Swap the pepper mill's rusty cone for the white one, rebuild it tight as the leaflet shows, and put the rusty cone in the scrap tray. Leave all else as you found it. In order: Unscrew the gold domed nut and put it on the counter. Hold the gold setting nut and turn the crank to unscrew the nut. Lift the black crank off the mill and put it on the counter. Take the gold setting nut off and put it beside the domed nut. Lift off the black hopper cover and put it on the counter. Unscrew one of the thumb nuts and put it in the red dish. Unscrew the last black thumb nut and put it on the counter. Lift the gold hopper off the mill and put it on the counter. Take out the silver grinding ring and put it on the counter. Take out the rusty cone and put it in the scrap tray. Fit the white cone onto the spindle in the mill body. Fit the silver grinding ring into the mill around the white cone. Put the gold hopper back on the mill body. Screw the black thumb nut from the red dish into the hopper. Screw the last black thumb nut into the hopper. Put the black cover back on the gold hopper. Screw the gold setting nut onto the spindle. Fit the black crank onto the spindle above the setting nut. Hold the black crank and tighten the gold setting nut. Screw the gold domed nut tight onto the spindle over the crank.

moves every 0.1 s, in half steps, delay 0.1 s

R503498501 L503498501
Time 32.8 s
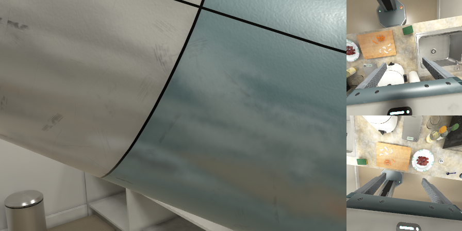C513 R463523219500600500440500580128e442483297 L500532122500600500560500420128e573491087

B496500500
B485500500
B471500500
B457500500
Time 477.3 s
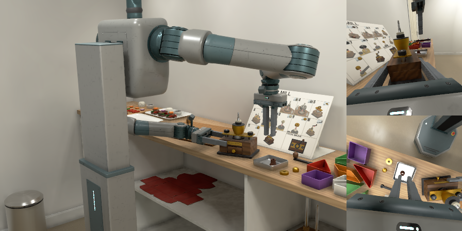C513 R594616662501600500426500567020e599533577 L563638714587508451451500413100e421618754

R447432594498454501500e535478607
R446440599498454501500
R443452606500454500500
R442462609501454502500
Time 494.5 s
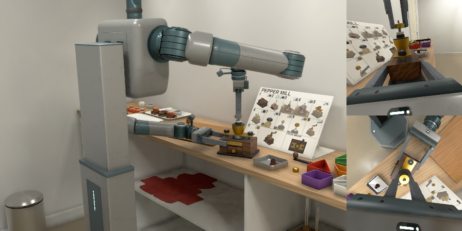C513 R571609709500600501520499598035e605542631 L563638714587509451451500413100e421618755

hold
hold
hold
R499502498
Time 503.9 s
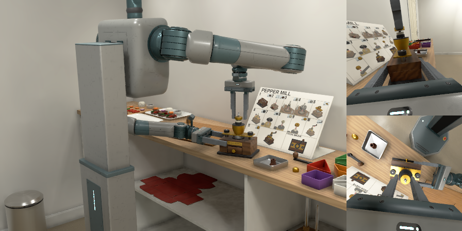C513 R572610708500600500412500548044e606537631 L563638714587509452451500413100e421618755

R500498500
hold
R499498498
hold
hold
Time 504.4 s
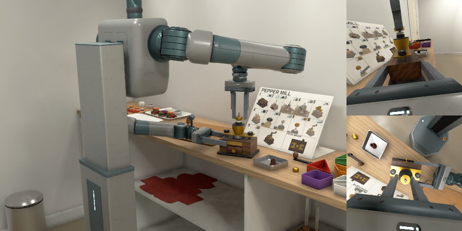C513 R572610709500600500412500548044e606536631 L563638714587509452451500413100e420618755

R497500499500484500500
R494502501500468500500
R492504502500454500500
R489504501500448500500
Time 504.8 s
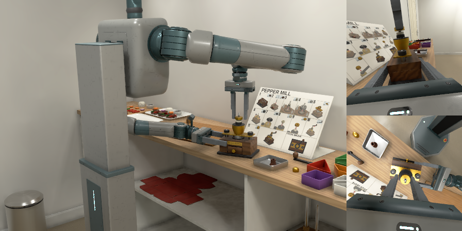C513 R572610708500600500411500545044e606536631 L563638714587509452451500413100e421618755

R489504501500446500500
R491504500500446500500
R496504500502446499500
R497504499502446499500
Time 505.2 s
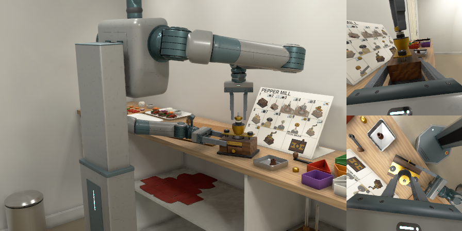C513 R571611709500600500402500519044e606536632 L563638714587509451451500413100e421617756

R499504498500446500500
R499504498500448500500
R497502499500462500500
hold
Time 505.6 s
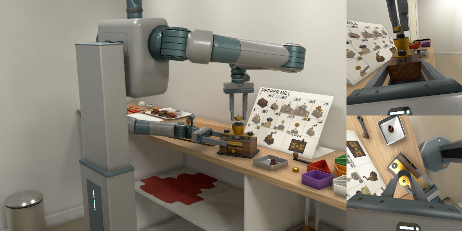C513 R571612709500600500401500489044e606535633 L563638714587509451451500413100e421618755

hold
R499500498500498500474
hold
hold
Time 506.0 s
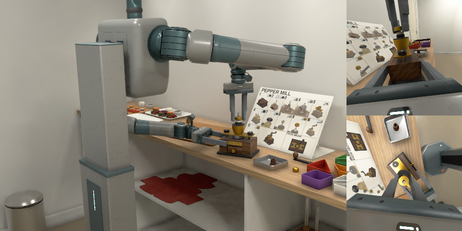C513 R571612709500600500403500477034e606535633 L563638714587509451451500413100e421618755

hold
hold
hold
R499502498
R499504498500506500500
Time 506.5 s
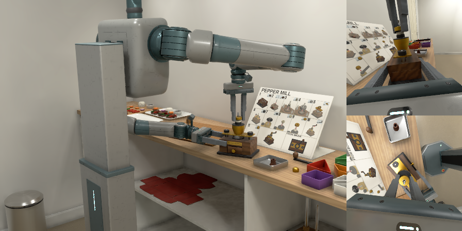C513 R571612709500600500403500477034e606535632 L563638714587509451451500413100e421618755

R497504499500536500500 L500498500
R497504499500572500500
R497504499500602500500
R499504498500616500500
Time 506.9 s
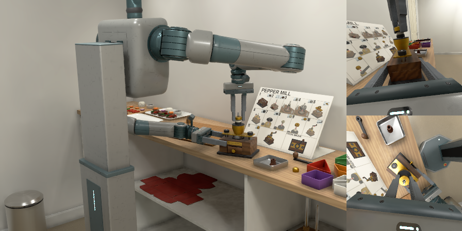C513 R571612709500600500400500491033e606536632 L563638714587509451451500413100e421618755

R499504498500622500500e496518498
R499504498500624500500
R499506498500624500500
R501506497499624498500
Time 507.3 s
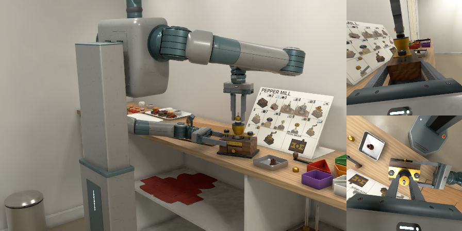C513 R570613709499600500419499559033e606539632 L563638714587509451451500413100e421618755

R501506497499624498500
R501506497499624498500
R501506497499626498500
R501506497499626498500
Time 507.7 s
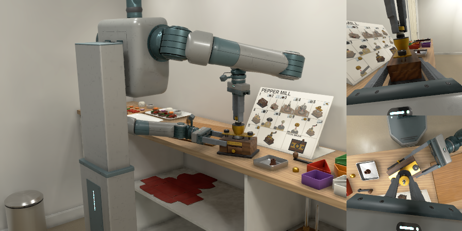C513 R570613709499600501472499596033e605542631 L563638714587509451451500413100e421618754

R501506497497626499500
R500506496498624501500e496522500
R500506496498624501500
R500504496497624499500
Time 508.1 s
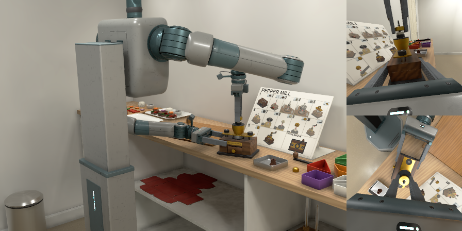C513 R570613710500600501531499595033e604546631 L563638714587509451451500413100e421618754

R500504496497624499500
R500504496497624499500
R500504496498624501500
R500506496498624501500
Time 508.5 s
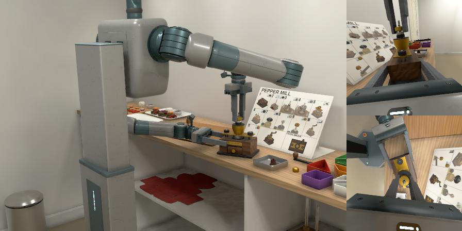C513 R571613710500600501587500549033e603550631 L563638714587509452451500413100e421618755

R498504497498624501500
R498504497498624501500
R498504497498624501500
R497504495498624501500
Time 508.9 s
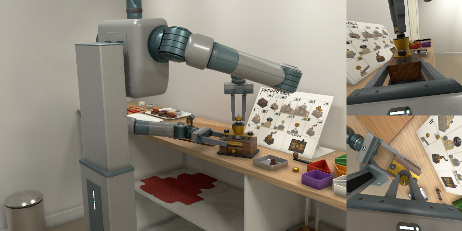C513 R571613710500600501600500493033e602554630 L563638714587509452452500413100e420618755

R497504495498624501500
R498504497498624501500e494510501
R498504497498624501500e499498503
R498506497498624501500e499500503
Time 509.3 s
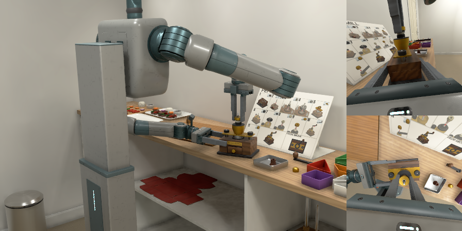C513 R571613709500600501568501427033e600558630 L563638714587509452451500413100e420618755

R498506497498624501500e497510502
R498506497498624501500e500500500
R498506497498624501500
R500506496498626501500e497506499
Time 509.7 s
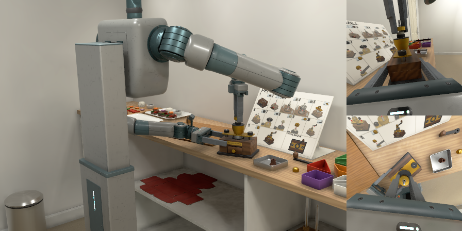C513 R571613709500600501508501400033e600558630 L563638714587509452452500413100e421618755

R500506496498626501500
R498506497498618501500
R498506497498588501500
hold
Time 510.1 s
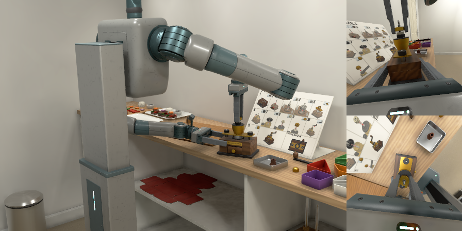C513 R571613709500600501446501416033e599560630 L563638714587509452451500413100e421618755

hold
hold
hold
hold
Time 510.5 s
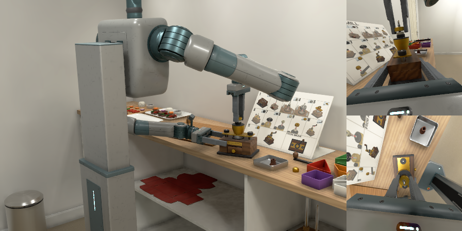C513 R571613709500600501434500425033e599561630 L563638714587509451451500413100e421618755

R498504497
R498502497497500499514
R498502497497500499509
hold
hold
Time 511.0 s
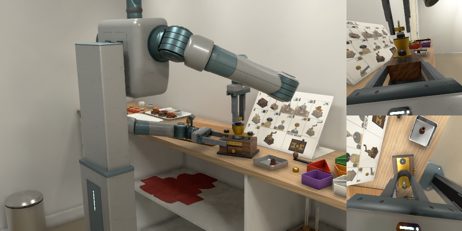C513 R571613709500600500434500425042e599562630 L563638714587509451451500413100e421618755

R497498499500492500500
R497498499500456500500
R497496499500412500500
R499496498502376499500
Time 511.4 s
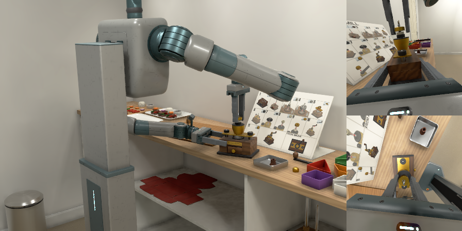C513 R571613709500600500435500424042e599561631 L563638714587509451451500413100e421618755

R500496500502360499500e516462500
R499498498500354500500e514460501
R500498500500352500500e514460504
R500498500500350500500
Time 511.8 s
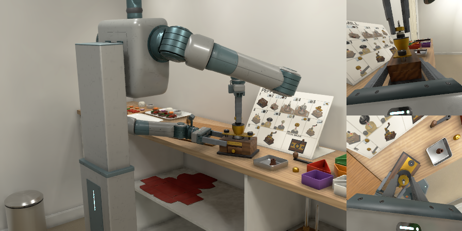C513 R571613709500600500503500400042e601556630 L563638714587509451451500413100e420618755

R500498500500350500500
R497498499500350500500
R499498498500352500500
R499498498500352500500
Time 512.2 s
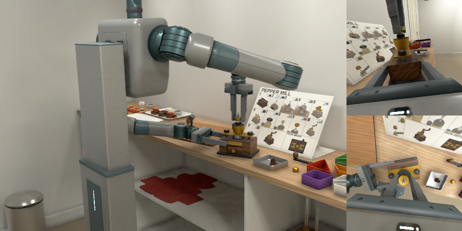C513 R571613709500600500575500433042e603551631 L563638714587509451451500413100e420618755

R499498498500350500500
R497498499500350500500e507466505
R497498499500350500500e508466507
R500498500502350499500e507466505
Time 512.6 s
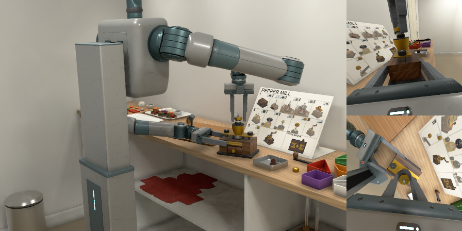C513 R571613709500600500600500508042e604547631 L563638714587509451451500413100e420618755

R499498498500350500500
R499498498500350500500
R497498499500352500500
R497498499502352499500
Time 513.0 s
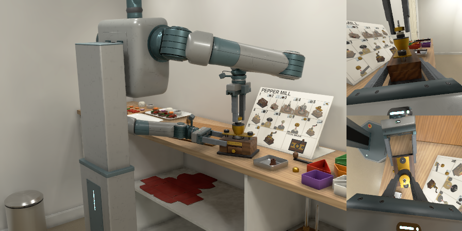C513 R571613709500600500563500578042e605541632 L563638714587509451451500413100e421618755

R497498499502352499500
R497498499502350499500
R497498499500350500500
R497498499500350500500e503472510
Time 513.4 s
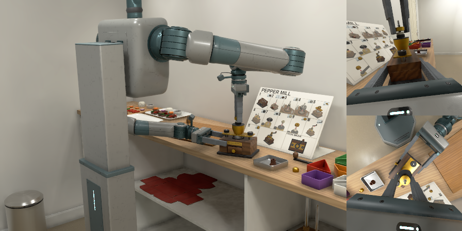C513 R571613709500600500498500600042e606538632 L563638714587508452451500413100e420618754

R497498499500350500500e504470507
R497498499500350500500
R499498498500350500500
R499498498500352500500
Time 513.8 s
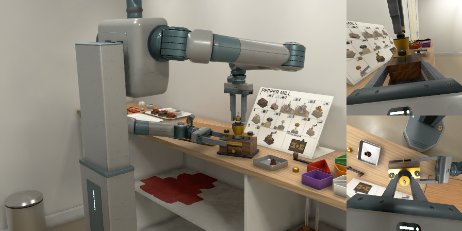C513 R571613709500600500419500559042e606534633 L563638714587508451451500413100e420618754

R499498498500358500500
R499498498500396500500
hold
R497498499500474500500
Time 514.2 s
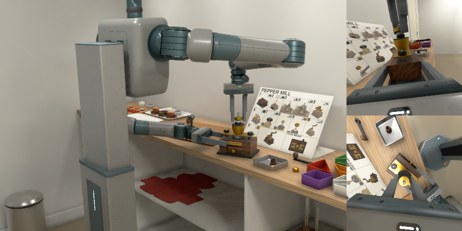C513 R571613709500600500401500488042e607531634 L563638714587508451451500413100e420618754

R497498499500492500476
hold
hold
hold
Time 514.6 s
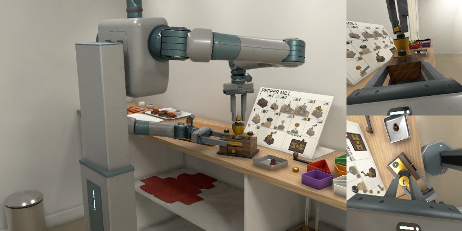C513 R571613709500600500403500477034e607531634 L563638714587508451451500413100e420618754

hold
R499502498
R499504498500508500500
R499504498500544500500
R499504498500588500500
R499504498500624500500e498518497
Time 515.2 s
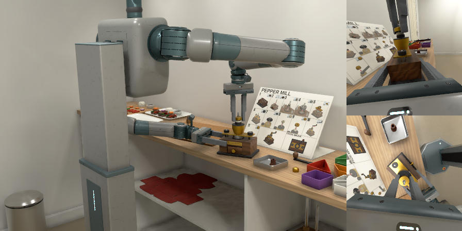C513 R571613709500600500401500487034e607531634 L563638714587509451451500413100e420618754

R499504498500642500500
R502506499500648500500
R502506499499650498500
R502506499499650498500
